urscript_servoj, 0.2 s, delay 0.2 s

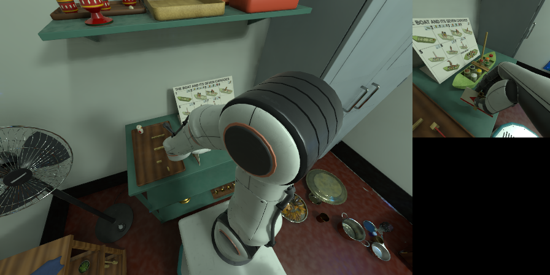R joints -21 0 144 -85 48 151, 513 15 132, 41 11 -91, 26 -97 0, 8, tips 21 52 176, 34 79 178, 9 82 178, -14 60 80, -31 60 72. Torso joints 505. Base. Camera 14 130 788, 61 -23 -76, -35 -94 0
servoj([-0.3593, 0.0065, 2.5065, -1.4847, 0.8444, 2.6353])
rq_move(241)
set_thumb([0.021, 0.052, 0.176])
set_index([0.034, 0.079, 0.178])
set_middle([0.009, 0.082, 0.178])
set_ring([-0.014, 0.060, 0.080])
set_little([-0.031, 0.060, 0.072])
set_torso([0.505])
set_base([0.000, 0.000, 0.0000])

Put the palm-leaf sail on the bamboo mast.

servoj([-0.3401, -0.1257, 2.4543, -1.3232, 0.9250, 2.3534])
rq_move(255)
set_thumb([0.022, 0.060, 0.174])
set_index([0.033, 0.075, 0.177])
set_middle([0.009, 0.078, 0.176])
set_ring([-0.014, 0.060, 0.079])
set_little([-0.030, 0.059, 0.072])
set_base([0.000, 0.000, -0.0002])
